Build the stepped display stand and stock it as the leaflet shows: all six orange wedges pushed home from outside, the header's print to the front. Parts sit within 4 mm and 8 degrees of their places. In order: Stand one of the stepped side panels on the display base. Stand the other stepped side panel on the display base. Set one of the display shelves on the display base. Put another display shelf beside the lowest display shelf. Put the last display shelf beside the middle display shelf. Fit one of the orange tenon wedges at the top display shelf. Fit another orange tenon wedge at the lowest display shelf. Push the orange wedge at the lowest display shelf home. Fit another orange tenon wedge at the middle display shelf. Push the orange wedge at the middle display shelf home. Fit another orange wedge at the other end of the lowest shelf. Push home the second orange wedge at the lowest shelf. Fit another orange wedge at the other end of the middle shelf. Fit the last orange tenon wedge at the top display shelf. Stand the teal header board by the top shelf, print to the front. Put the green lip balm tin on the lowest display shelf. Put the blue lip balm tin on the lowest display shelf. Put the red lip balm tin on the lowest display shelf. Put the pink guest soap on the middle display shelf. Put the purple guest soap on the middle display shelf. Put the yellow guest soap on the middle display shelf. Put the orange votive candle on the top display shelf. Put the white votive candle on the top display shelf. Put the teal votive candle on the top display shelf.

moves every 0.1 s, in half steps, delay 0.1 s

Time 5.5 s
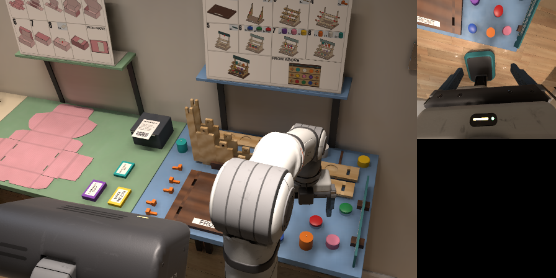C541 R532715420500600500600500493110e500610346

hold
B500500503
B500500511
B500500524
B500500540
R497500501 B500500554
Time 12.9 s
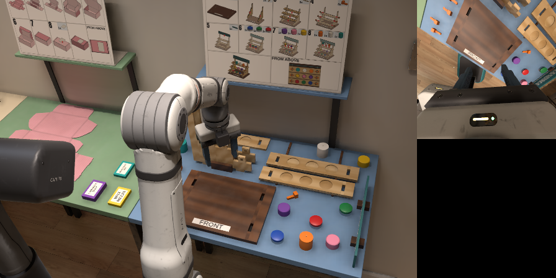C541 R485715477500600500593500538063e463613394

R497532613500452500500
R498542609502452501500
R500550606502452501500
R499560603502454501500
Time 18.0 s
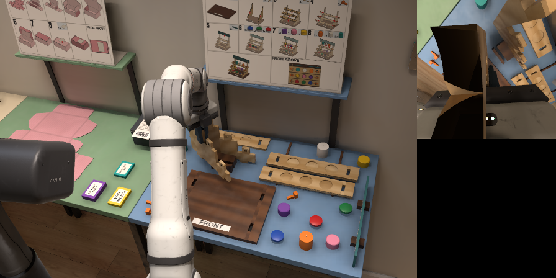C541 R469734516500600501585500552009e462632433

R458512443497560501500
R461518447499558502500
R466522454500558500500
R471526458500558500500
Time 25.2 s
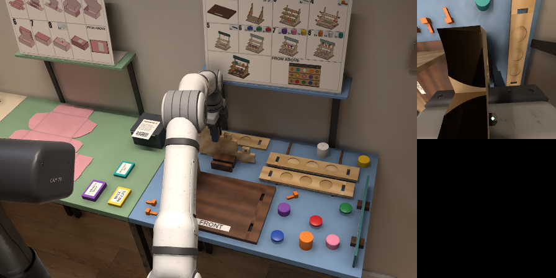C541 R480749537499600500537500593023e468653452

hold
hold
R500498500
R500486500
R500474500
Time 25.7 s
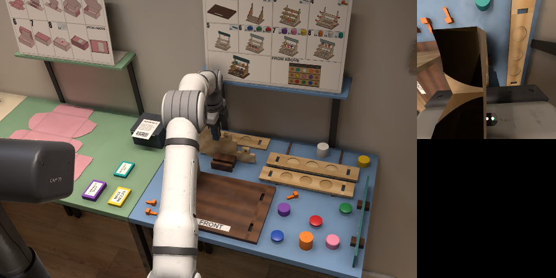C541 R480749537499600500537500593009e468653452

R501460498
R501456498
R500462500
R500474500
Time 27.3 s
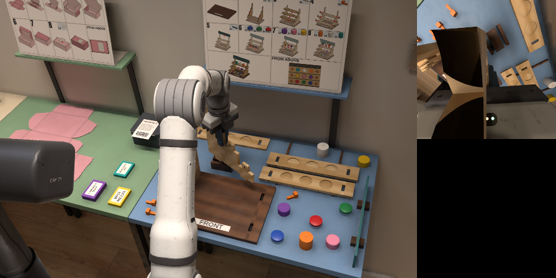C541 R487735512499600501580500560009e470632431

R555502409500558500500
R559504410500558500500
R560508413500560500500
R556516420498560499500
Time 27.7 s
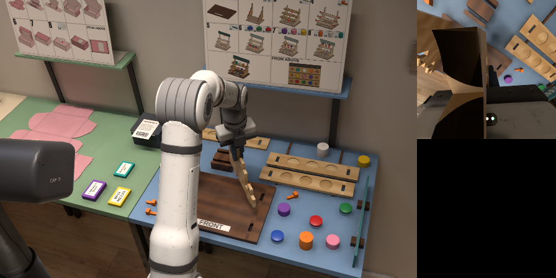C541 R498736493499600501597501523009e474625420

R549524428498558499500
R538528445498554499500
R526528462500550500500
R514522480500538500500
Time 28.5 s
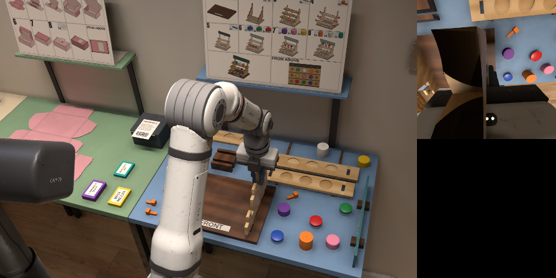C541 R510744476500600501593501463009e479623414

R500498500500500500500
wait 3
R500500500
R502504501
R502510501
R502516501
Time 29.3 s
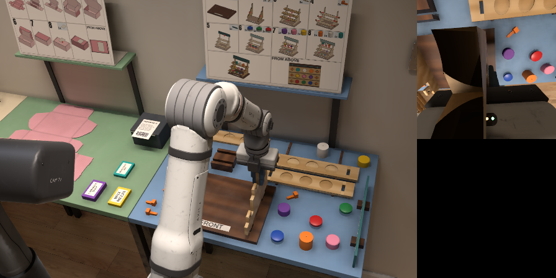C541 R510744476500600501593501463009e479623414

R500520500
R498520499
R498512499
R500504500
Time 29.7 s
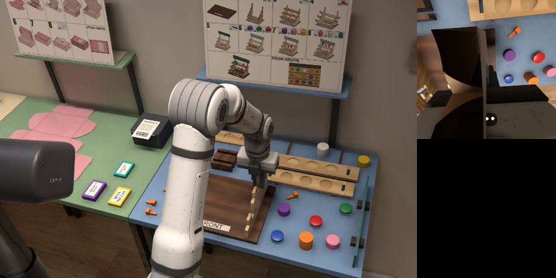C541 R510748476499600501593501463009e480624416

hold
hold
hold
R500502500500500500516
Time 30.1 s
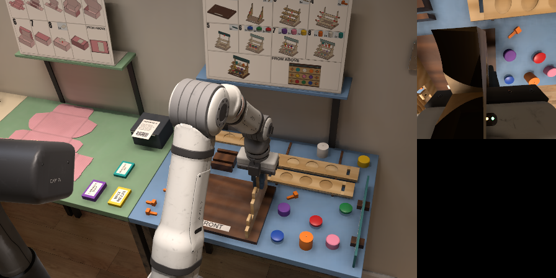C541 R510748476500600501593501463009e480624417

hold
hold
R500502500
hold
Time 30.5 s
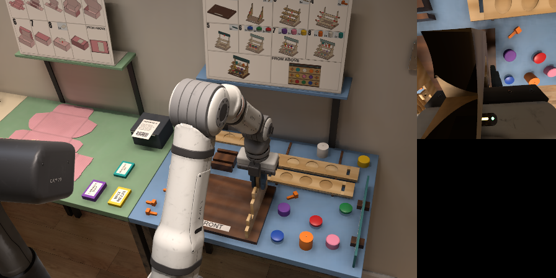C541 R510748476500600501593501463022e480624417

hold
hold
hold
hold
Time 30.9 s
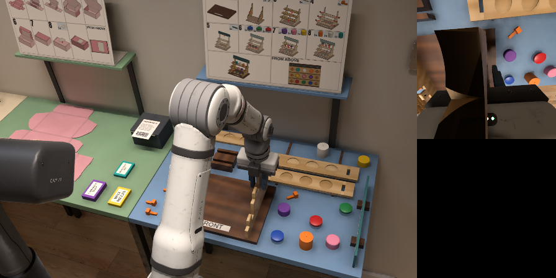C541 R510749476500600501593501463025e480624417

hold
hold
hold
R497486488
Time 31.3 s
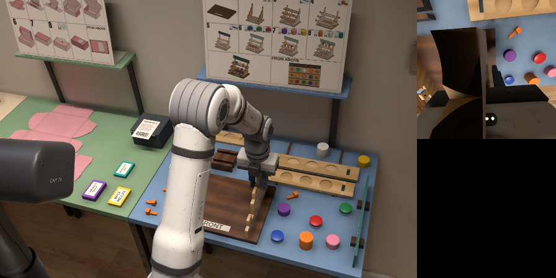C541 R510749476500600501593501463025e480624417

R491470476
R485452465
R483450459498498499500
R495460467496484500500
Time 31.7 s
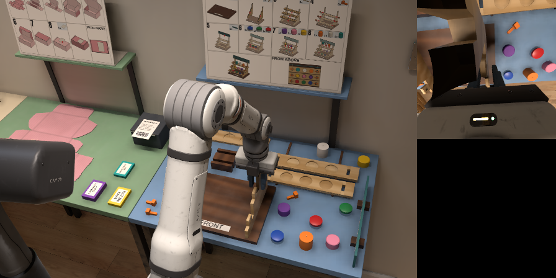C541 R509743472500600501593501463025e478621411

R510474478490466502539
R539484492487454505500
R565490497485448504500
R588500510484446501500
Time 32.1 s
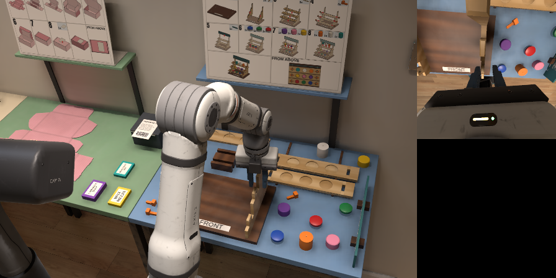C541 R511737467499600495598500482032e477619407

R595514524485446500500
R594528539484446497500
R590538548485446495500
R581544555484446492500
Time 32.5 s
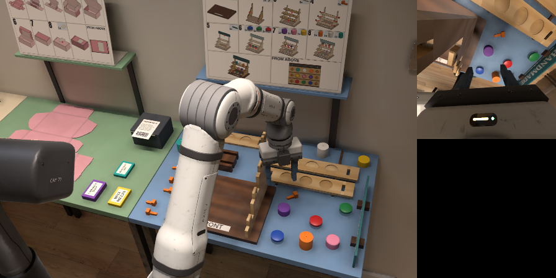C541 R529739471502599485598501519064e487627417

R571548557484448491500
R562548557484448488500
R557546557484448488500
R552546559483448485500
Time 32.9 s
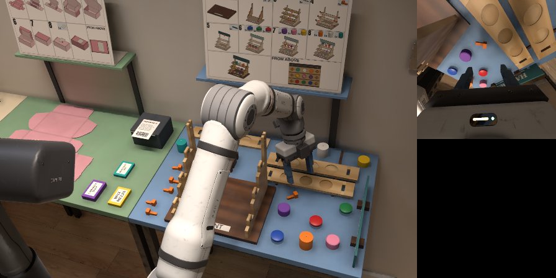C541 R544748482514596476585501553064e494640431

R550546563484448482500
R548542568486448478500
R547538575488450479500
R546536583492454483500
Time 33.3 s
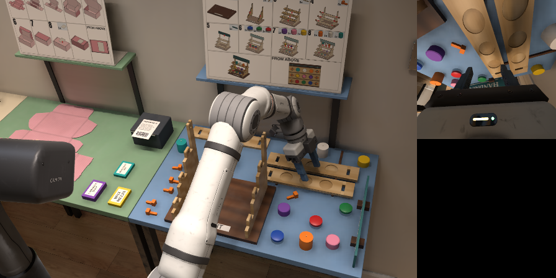C541 R554757495534590473560501580064e496653442

R539532582496462489500
R524526562501476498500
R510520535506490507500
R501510516
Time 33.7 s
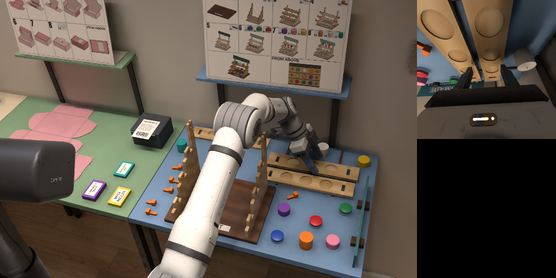C541 R562764509546587480538502592064e498665450

hold
R499500502502500501500
hold
hold
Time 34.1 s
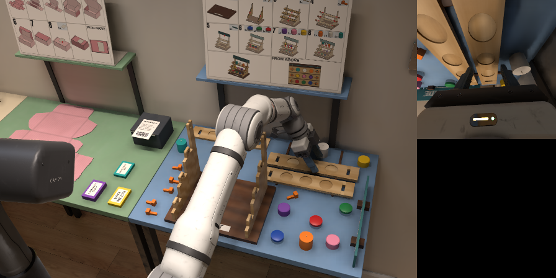C541 R562765511543588482537501593064e499667450

hold
hold
R500512500
R500522500
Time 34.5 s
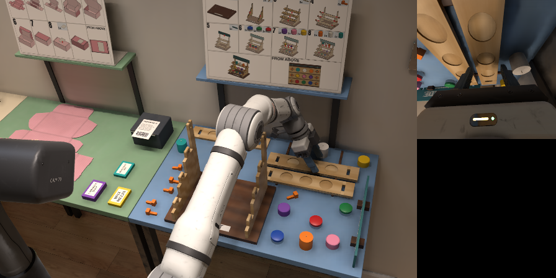C541 R562765511543589482537500593064e499667450

R500526500
R500520500
hold
R500504500
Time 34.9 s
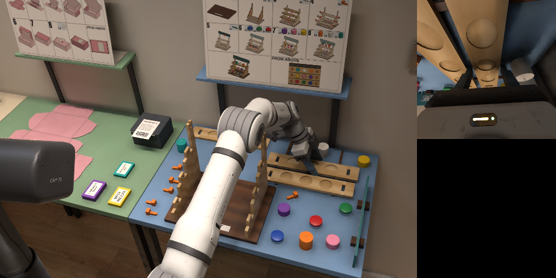C541 R562770511543589482537500593064e499669451

hold
R500498500500500500460
R500500500500500500460
R500500500500500500460
R500500500500500500490
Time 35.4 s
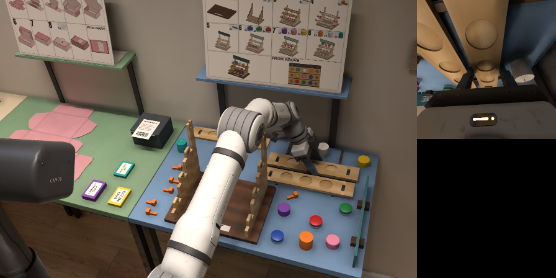C541 R562770511543589482537500593058e499670451

R500500500500500500490
R500500500500500500490
R500496500
R500488500
R500482500
R500480500
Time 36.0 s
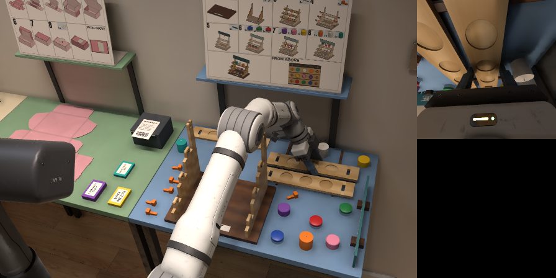C541 R562769512543589482537501593058e499669451

R500486500
hold
hold
hold
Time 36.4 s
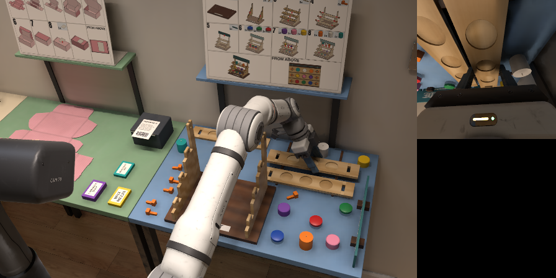C541 R562767512543589482537501593058e499668450

R497490497500490500500
R493478492501478498500
R476450480500470496500
R461428469498468495500
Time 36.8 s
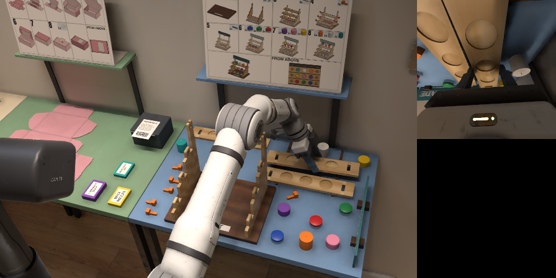C541 R562765511544588485531500595058e498664449

R450408466498474495500
R447402467500482496500
R445398475499494497500
R447394482498502499500
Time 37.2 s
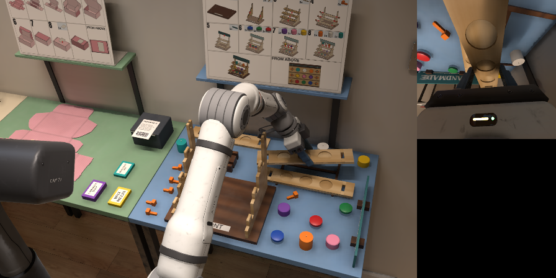C541 R553748505550586494513500599058e490645439

R446394493499510502500
R448394498500516504500
R447394500499520506500
R444394498501524507500
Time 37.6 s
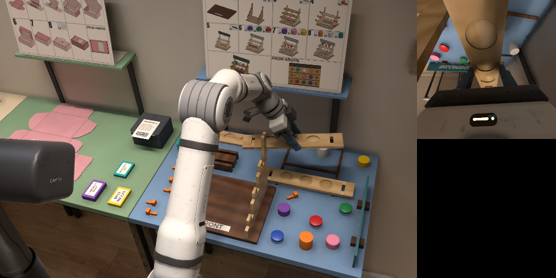C541 R542727502549587492517500598058e481634430

R436404490501524507500
R429418478502522505500
R422442460500516504500
R415464441499512502500
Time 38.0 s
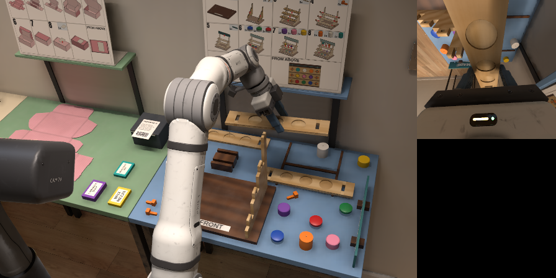C541 R530708500544589486532500595058e475628425

R412488429
R411506426498504499500
R413524427
R414536429
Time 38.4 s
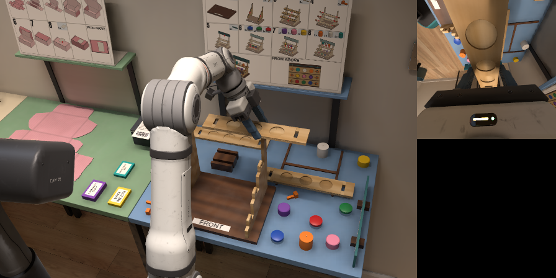C541 R513705487543589483537500593058e467620412

R415548432
R417556436
R421566442
R425574448
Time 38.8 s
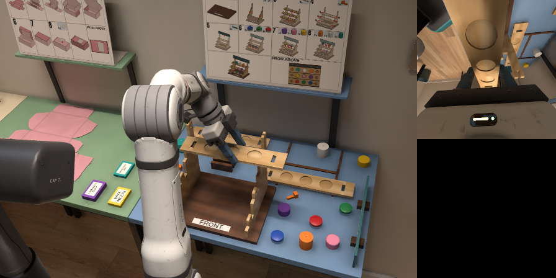C541 R496714473543588483537500593058e460615403

R433584454
R441594460
R457600469
R468602479
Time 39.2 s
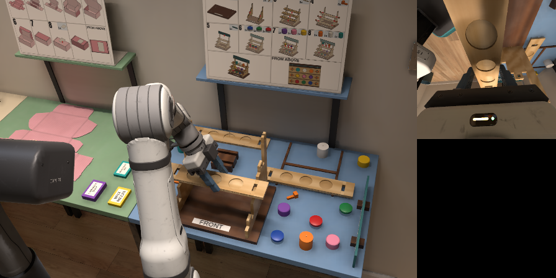C541 R482730464543588482537500593058e456616405

R482586487
R490566493
R496542498
R498528499
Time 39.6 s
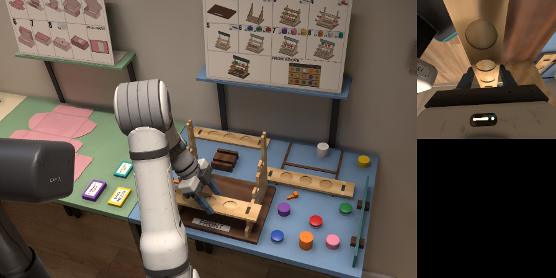C541 R477748461543588482537500593058e454621416

R500514500
hold
hold
hold
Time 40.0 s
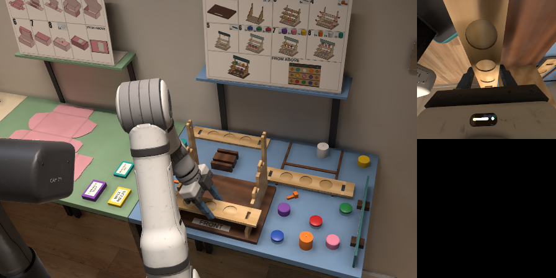C541 R477752461543589483537500593058e454622419

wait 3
R501500503
R504500506
R504504506
R503510503
R500514500
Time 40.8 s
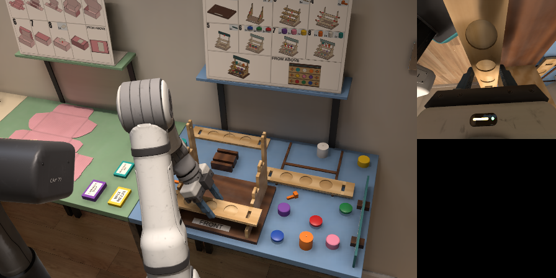C541 R478752461543589482537500593058e454623420

R500514500
hold
hold
R500500500
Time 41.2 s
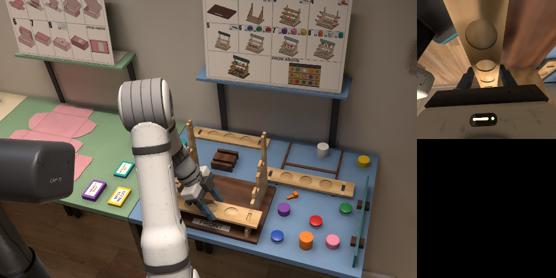C541 R478755462543589482537500593058e454624422

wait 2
R500510500
R500520500
R500524500
R500518500
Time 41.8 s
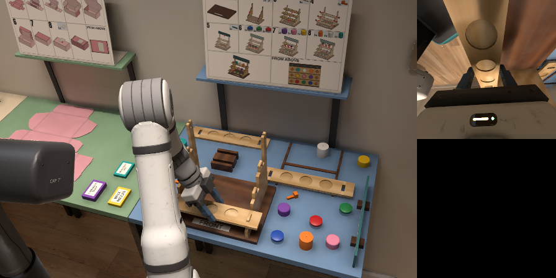C541 R478757462543589482537500593058e454625424

R500510500
R500504500
hold
hold
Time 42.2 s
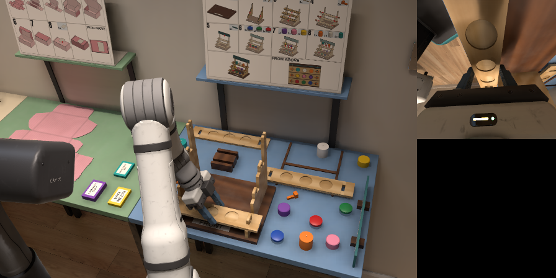C541 R478760462543589482537500593058e454627426

hold
R500500500500500500515
R500500500500500500510
hold
hold
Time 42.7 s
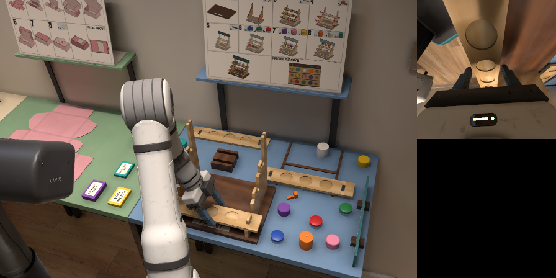C541 R478760462543589482537501593070e454627426

hold
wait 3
R500482500
R503464499
R519448493502500501500
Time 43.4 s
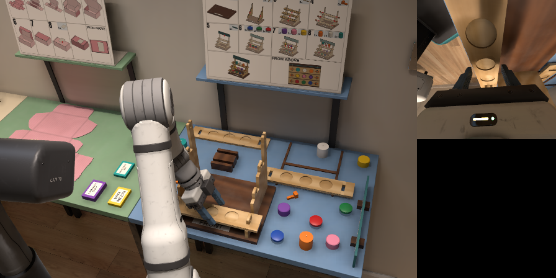C541 R478757462543589482537500593068e454626425

R541442488501500503500
R567436484502500505500
R583432483502500505500
R595438484502500505500
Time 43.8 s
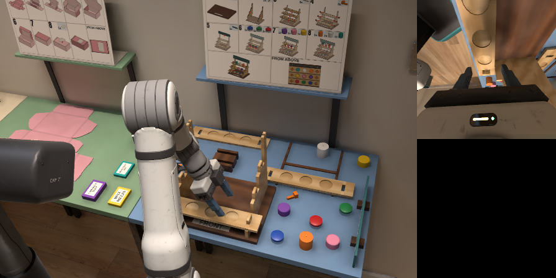C541 R487746460541590484537500593068e458620414

R602448490502500505500
R607468501503500508500
R611484512503500508500
R612502525503500508500
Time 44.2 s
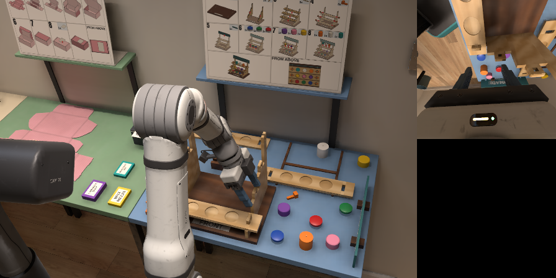C541 R508736458535592485537500593068e466616404

R609516537504500506500
R600530550504500506500
R591540560
R583548569
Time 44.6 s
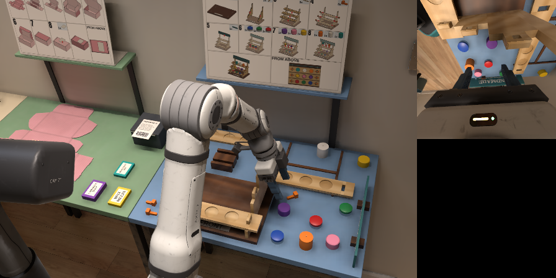C541 R529740466530594487538501593068e477621411

R576552574
R569558580
R564562582
R558562580
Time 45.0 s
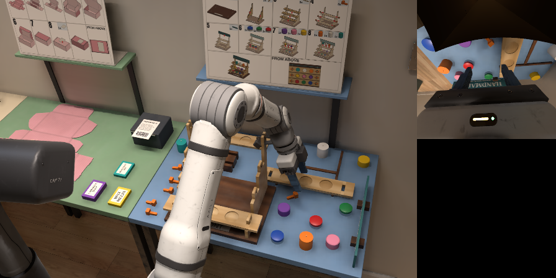C541 R544750481530594487538501593068e489633425

R550558574
R538550557501498498500
R524540539
R511522520
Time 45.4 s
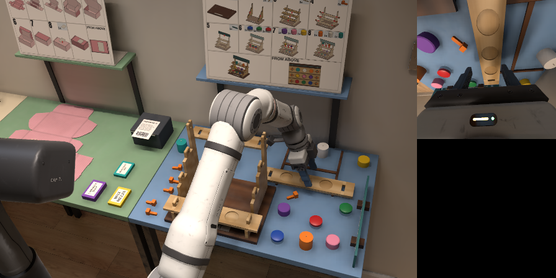C541 R554761494531594487537501593068e497647437

hold
hold
R498500499
hold
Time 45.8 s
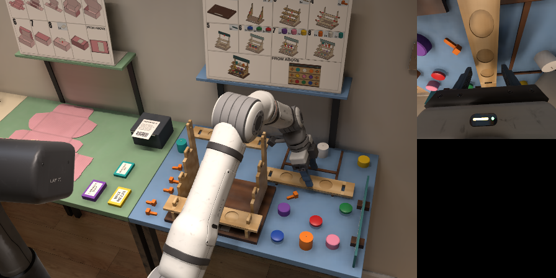C541 R554763495531594487537500593068e498651439

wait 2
R500516500
R497532501
R497538501
R498530499
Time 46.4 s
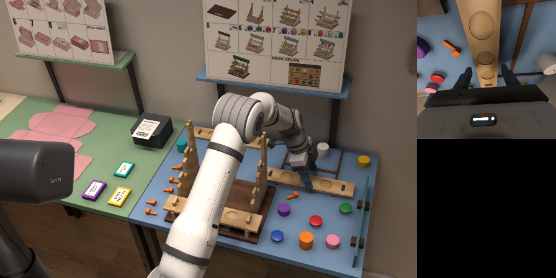C541 R554766495531594487537500593068e499652440

R499516497
R500506500
hold
R500500500500500500460
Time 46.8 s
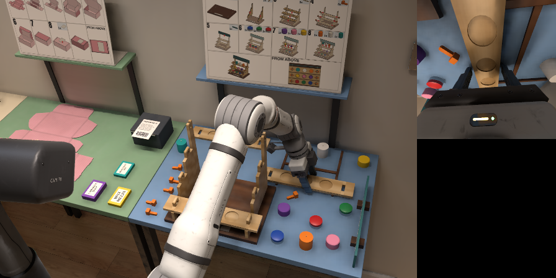C541 R554770495531594487537500593068e499654442

R500500500500500500460
R500498500500500500460
R500498500500500500460
R500500500500500500490
